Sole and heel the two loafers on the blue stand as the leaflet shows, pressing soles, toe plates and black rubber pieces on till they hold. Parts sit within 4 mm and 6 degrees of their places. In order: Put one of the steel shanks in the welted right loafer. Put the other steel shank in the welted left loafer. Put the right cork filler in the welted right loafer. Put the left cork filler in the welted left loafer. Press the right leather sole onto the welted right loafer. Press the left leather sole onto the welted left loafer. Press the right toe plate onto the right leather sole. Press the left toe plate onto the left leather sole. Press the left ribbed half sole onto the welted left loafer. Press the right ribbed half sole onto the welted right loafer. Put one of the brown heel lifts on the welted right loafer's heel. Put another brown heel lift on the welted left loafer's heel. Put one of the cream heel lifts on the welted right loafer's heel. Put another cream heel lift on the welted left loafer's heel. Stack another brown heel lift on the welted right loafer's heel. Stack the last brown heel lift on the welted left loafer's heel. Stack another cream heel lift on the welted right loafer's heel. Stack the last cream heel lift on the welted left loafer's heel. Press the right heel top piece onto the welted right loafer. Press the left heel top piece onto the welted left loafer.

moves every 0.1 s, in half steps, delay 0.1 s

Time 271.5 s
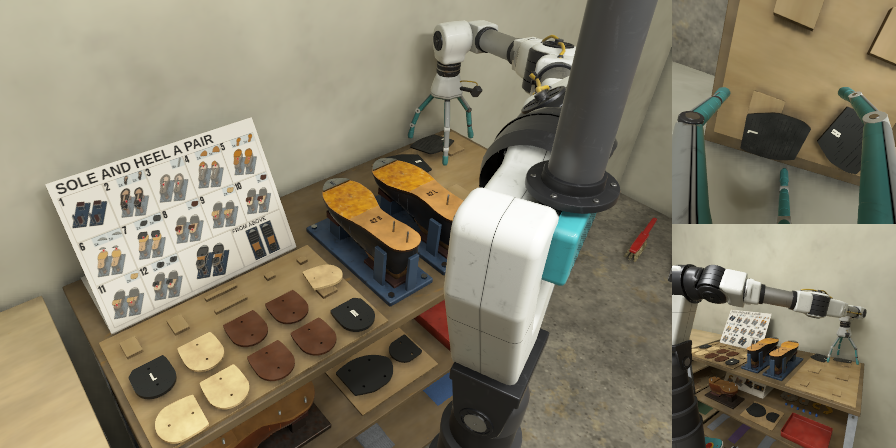C539 R577698585504600498410502456175t500404700i584548699m417548699e607611503

R499510496
R501510494
R501510494
R501508494
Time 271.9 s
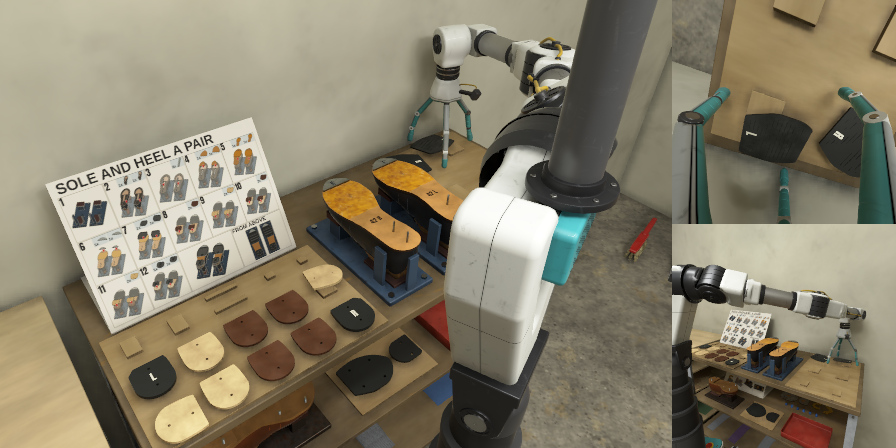C539 R577701585504600498410502456175t500404700i584548699m417548699e607611503

R502506496
R502504496
R502504496
hold
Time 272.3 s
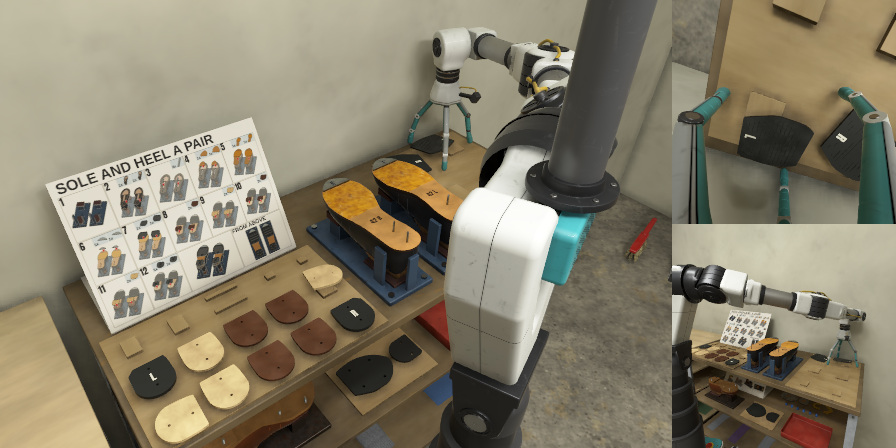C539 R577703585504600498410502456175t500404700i584548699m417548699e606612503

R499498496
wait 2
R506496495
R512494493
R518494494
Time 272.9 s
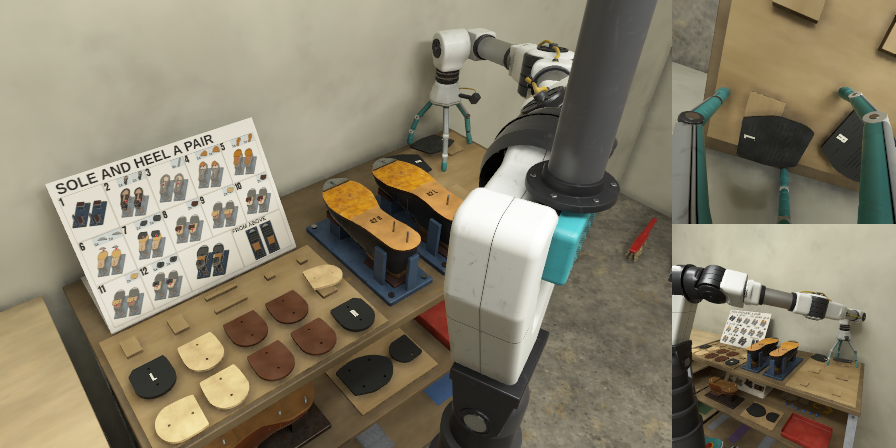C539 R577703585504600498410502456175t500404700i584548699m417548699e606613503

R518492494
R518494494
R518492494
R519492492m501498501
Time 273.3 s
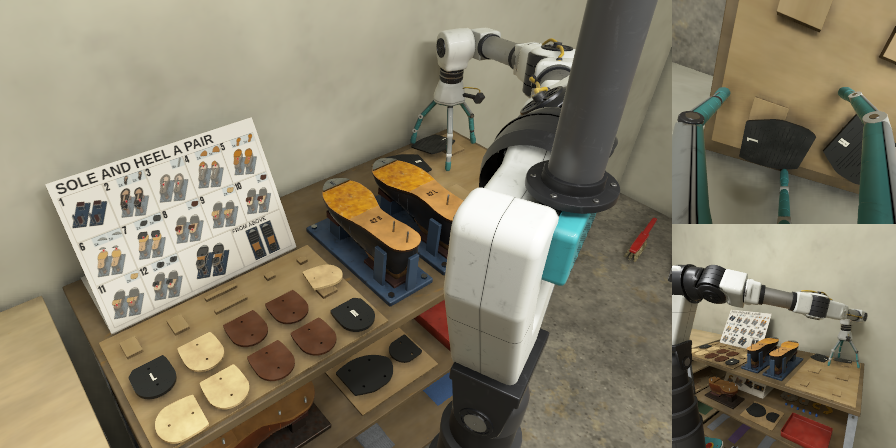C539 R580702584504600498410502456175t500404700i584548699m416549699e608612502

R521492494
R521492494m502498501
R519492492
R519494492
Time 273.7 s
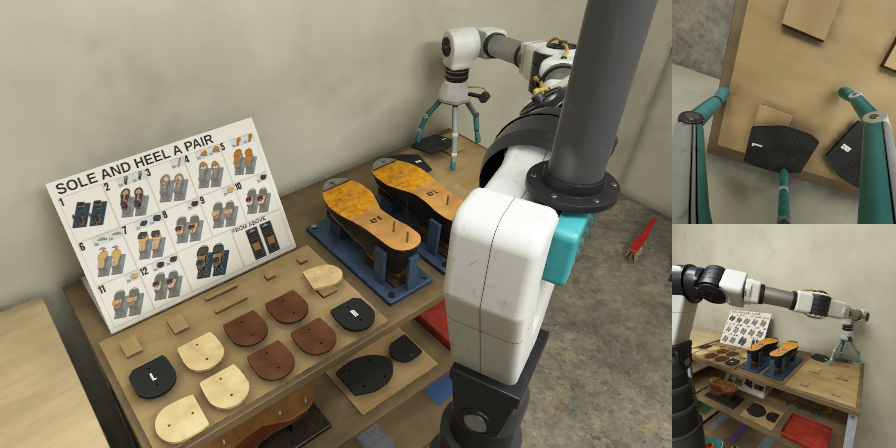C539 R583702584504600498410502456175t500404700i584548699m416548700e611611502

R519494492
R521496494m501500500
R521496494
R521496494
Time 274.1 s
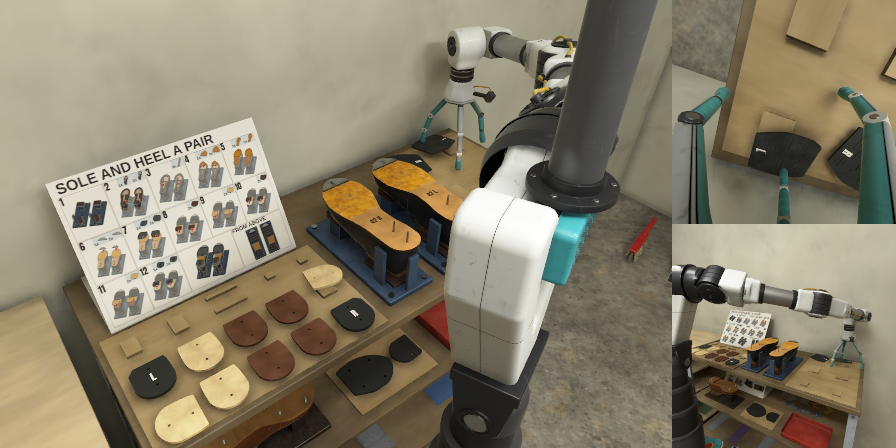C539 R586701584504600498410502456175t500404700i584548699m417548699e613609501

R521496494
R518496494
R515496493
R508492494
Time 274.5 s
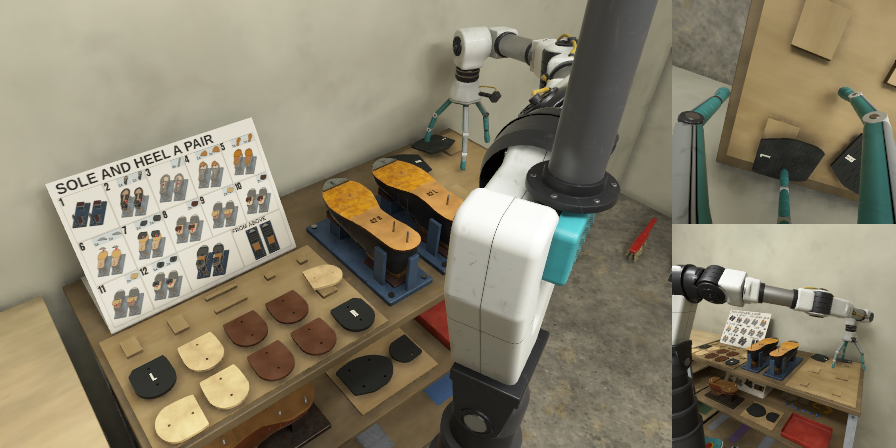C539 R590701584503600498410502456175t500404700i584548699m416549699e615608500

R501486494
R493472495m502498501
R492460496m500499500
R495462497m499500500
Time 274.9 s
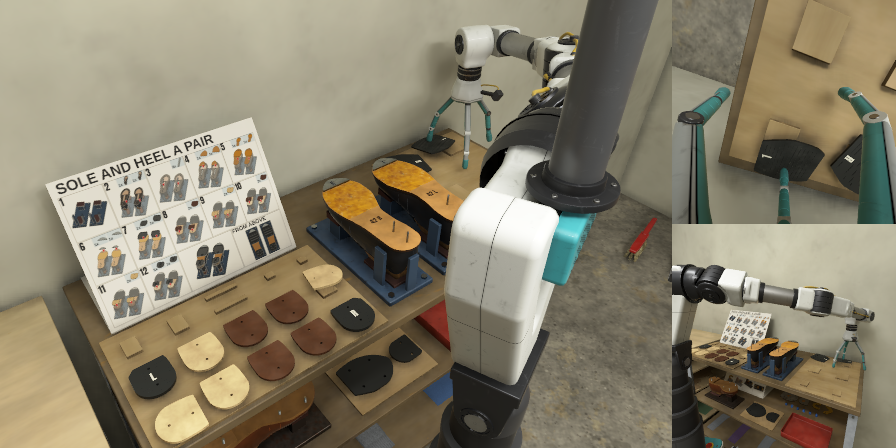C539 R590700583504600498410502456175t500404700i584548699m417548700e616608500

Rm499501500
hold
hold
hold
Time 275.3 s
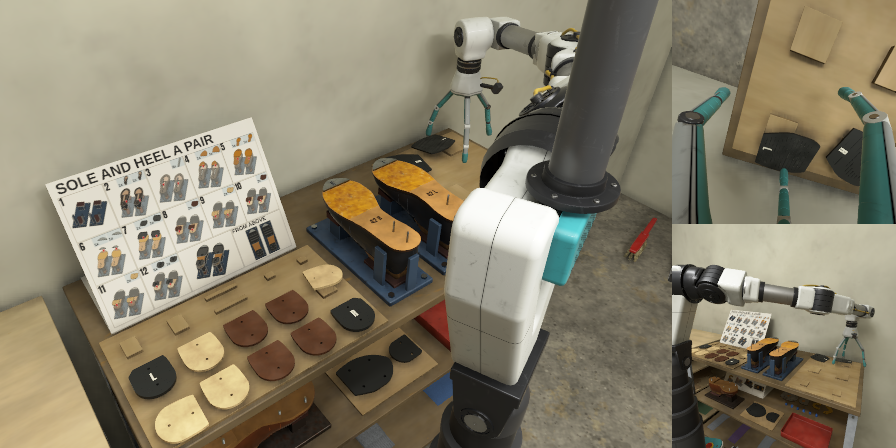C539 R589695583504600498410502456175t500404700i584548699m416548700e616606500

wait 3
R480498498
R459500499499500498500
R443506502
R440510501498500497500
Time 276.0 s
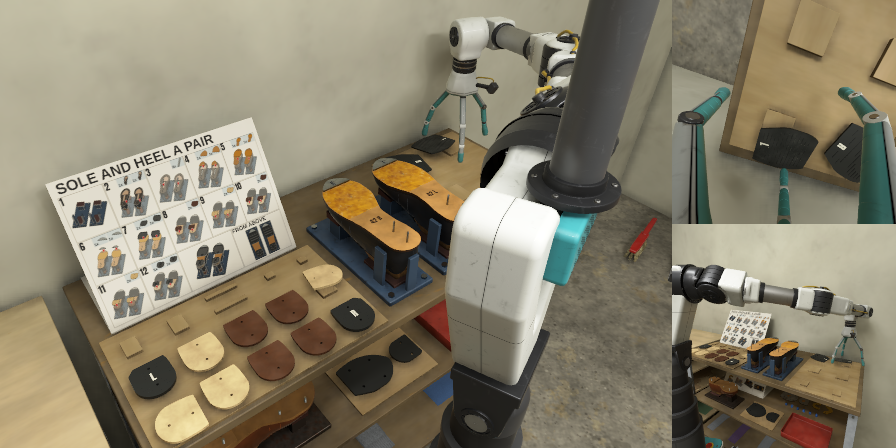C539 R584696584504600497410502456175t500404700i584548699m416548700e612609502

R454516500
R472518497
R489514496
R498506497
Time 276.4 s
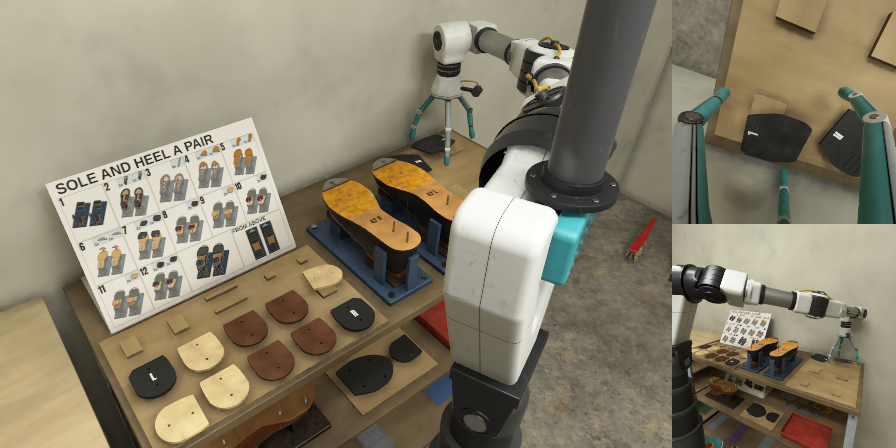C539 R578699585505600496410503456175t500404700i584548699m416548700e605612503

hold
R501498494
hold
hold
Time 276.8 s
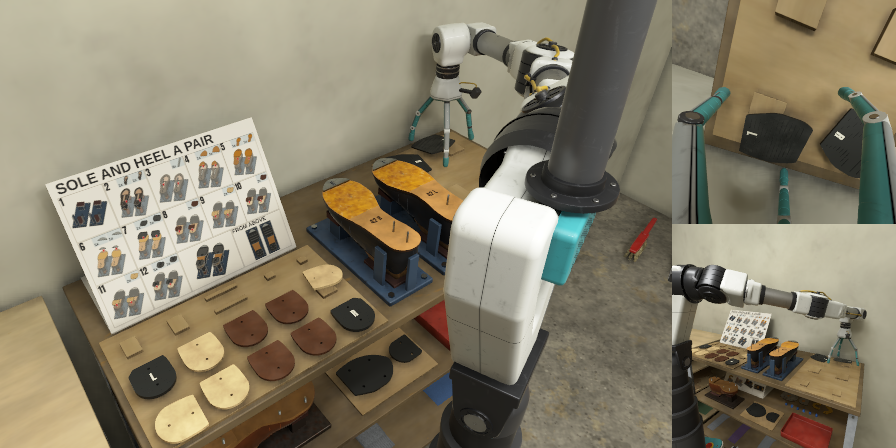C539 R577700585505600496410503456175t500404700i584548699m416548700e605612503

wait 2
R501500494
R501506494
R499510496
R499508496
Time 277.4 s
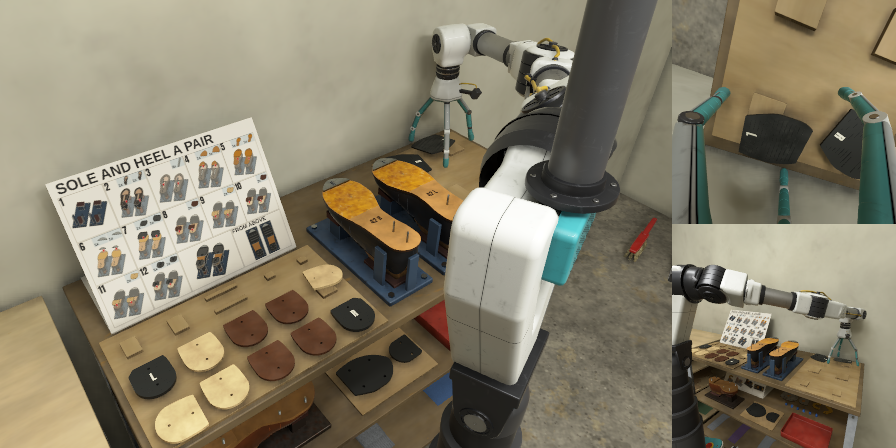C539 R577701585505600496410503456175t500404700i584548699m416548700e605612503

R501506494
R501504494
R502504496
hold
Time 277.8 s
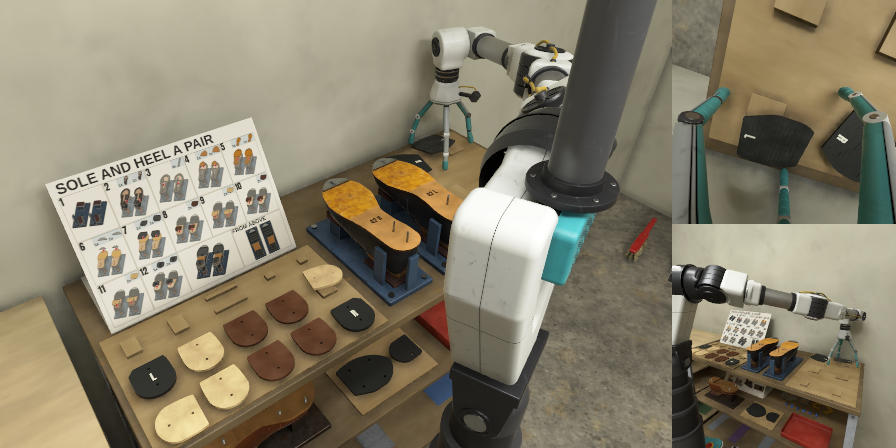C539 R577703585505600496410503456175t500404700i584548699m416548700e604613503

hold
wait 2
R505496493
R507496492
R511496491
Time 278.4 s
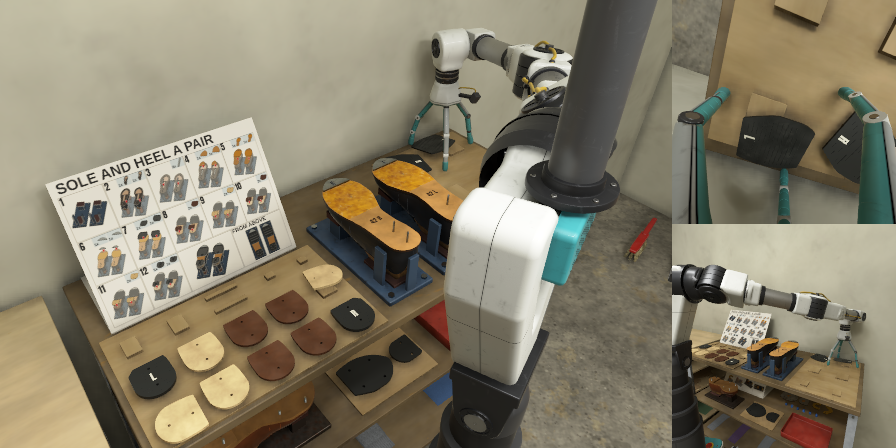C539 R578703585505600496410503456175t500404700i584548699m416548700e604613503

R513496490
R513496490
R513496490
R513496490
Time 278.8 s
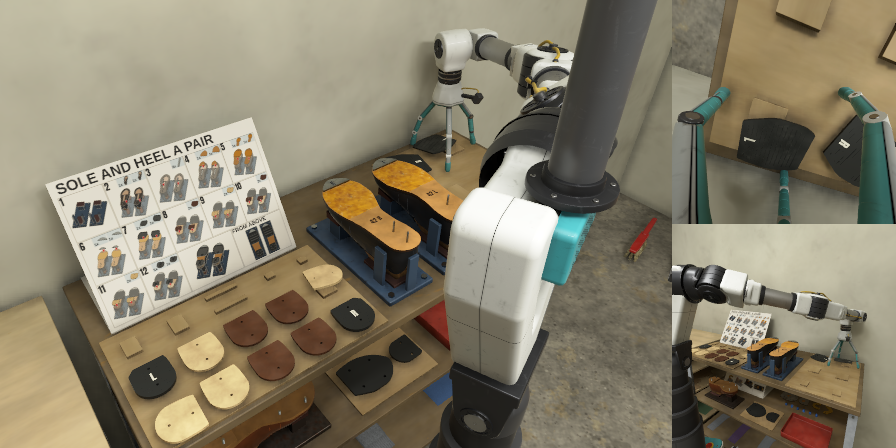C539 R579703584505600497410503456175t500404700i584548699m415549699e607613503

R511496491m502499500
R509496493
R507496492m502498501
R505494493m502498501
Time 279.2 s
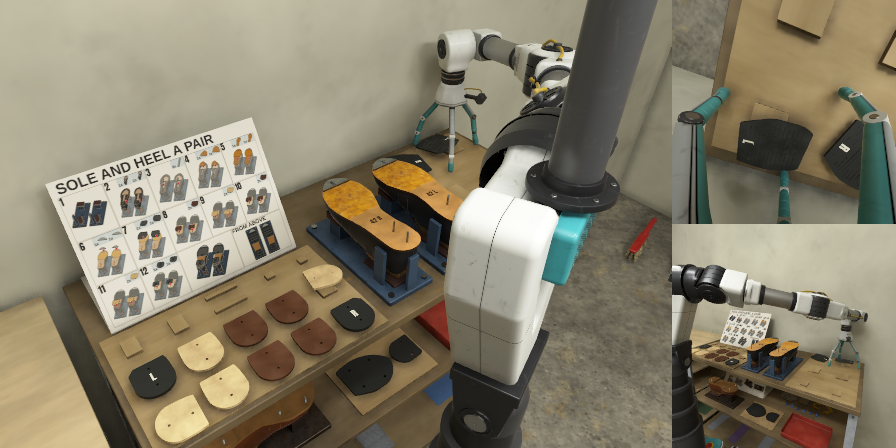C539 R581703583505600497410503456175t500404700i584548699m416549699e608612502

R503492495
R502488496
R501486494
R502486493
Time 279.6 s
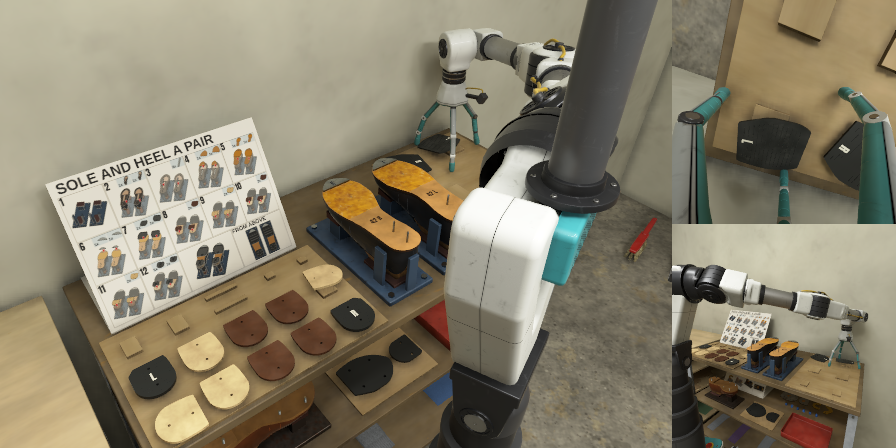C539 R582702583505600497410503456175t500404700i584548699m417548699e609612502

R503488495
R503490495
hold
hold
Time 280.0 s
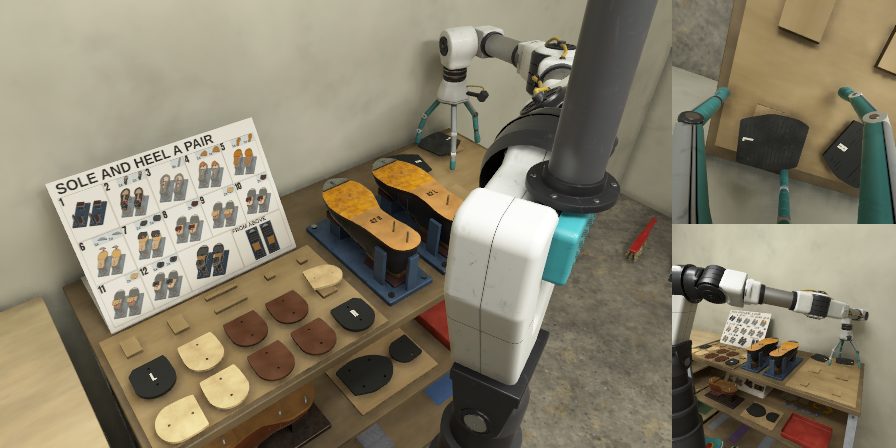C539 R582701583505600496410503456175t500404700i584548699m417548699e610611502

hold
hold
Rm500500501
hold
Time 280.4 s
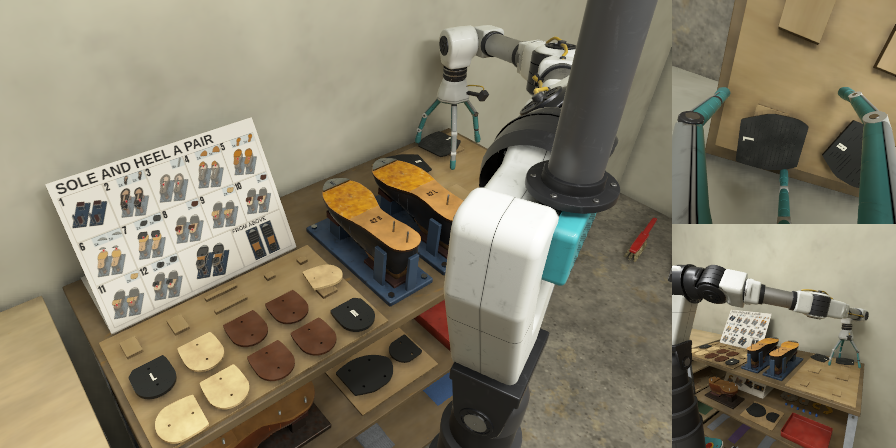C539 R582701583505600496410503456175t500404700i584548699m417548700e610611502

hold
Rm500500499
Rm500500499
R502496499
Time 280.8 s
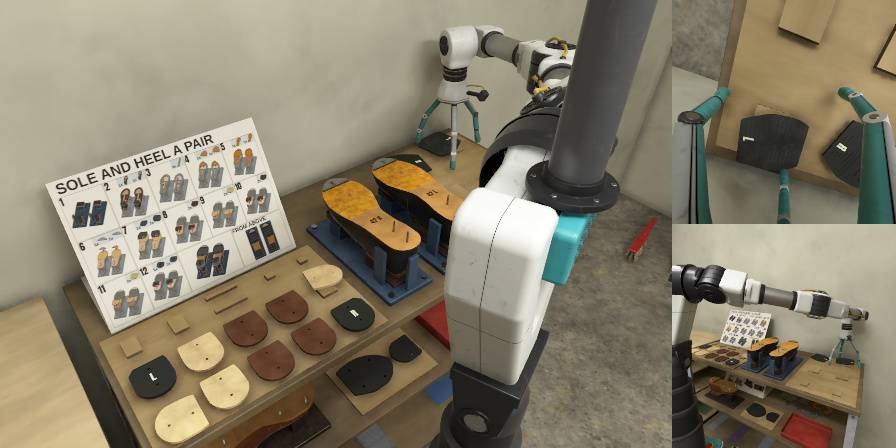C539 R582701583505600496410503456175t500404700i584548699m417548700e610611502

R500496503501500502500
R501498512502500503500
R508498519504500505500
R517500522504500505500
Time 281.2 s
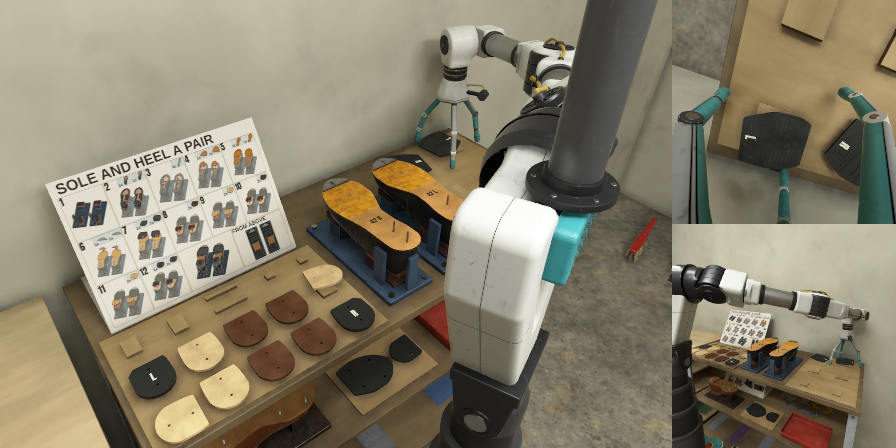C539 R582701585504600497410502456175t500404700i584548699m417548699e608611502

R524502522504500505500
R525500516
R519498508
R514496499503500500500
